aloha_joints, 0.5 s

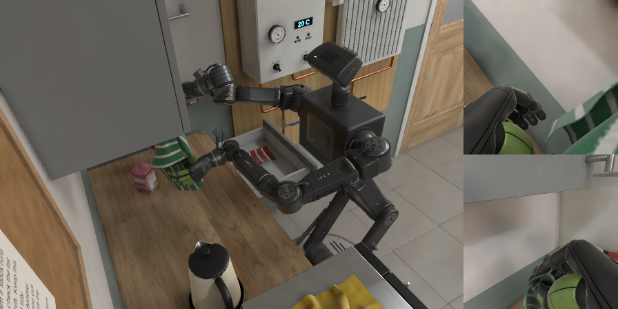R joints 102 22 -56 88 25 -112 101, 611 -175 1376, 70 11 -71, 43 -85 29, 0, tips 18 51 120, 25 58 126, 4 49 123, -13 49 122, -28 51 109. L joints 74 -6 -79 77 -11 -81 166, 635 -151 1157, 79 -60 -14, -61 -80 0, 46, tips 15 -16 125, 21 -77 125, 4 -78 125, -13 -78 122, -27 -80 109. Torso joints 460. Base. Camera 803 876 2002, -28 -73 -62, -90 43 -9
[1.292, -0.100, -1.380, 1.344, -0.190, -1.412, 2.895, 0.48, 0.015, -0.016, 0.125, 0.021, -0.077, 0.125, 0.004, -0.078, 0.125, -0.013, -0.078, 0.122, -0.027, -0.080, 0.109, 1.777, 0.392, -0.975, 1.531, 0.432, -1.950, 1.756, 0.00, 0.018, 0.051, 0.120, 0.025, 0.058, 0.126, 0.004, 0.049, 0.123, -0.013, 0.049, 0.122, -0.028, 0.051, 0.109, 0.460, 0.000, 0.000, 0.000]

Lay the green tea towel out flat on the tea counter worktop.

[1.327, -0.099, -1.406, 1.342, -0.153, -1.419, 2.915, 0.49, 0.015, -0.016, 0.125, 0.021, -0.077, 0.125, 0.004, -0.078, 0.125, -0.013, -0.079, 0.122, -0.027, -0.080, 0.109, 1.777, 0.392, -0.975, 1.531, 0.431, -1.950, 1.756, 0.00, 0.019, 0.071, 0.108, 0.019, 0.036, 0.117, 0.004, 0.047, 0.120, -0.013, 0.049, 0.122, -0.028, 0.052, 0.109, 0.461, 0.000, 0.000, 0.000]
